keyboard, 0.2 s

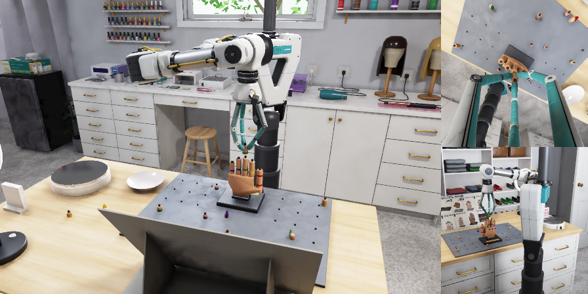R 76 396 920, 0 100 1, -94 0 33, 12, tips 0 -10 199, 10 7 199, -12 8 199. Base. Camera 611, 0 40 92, 100 1 0

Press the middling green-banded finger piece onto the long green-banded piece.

> d1 f4 s1 j1 x12
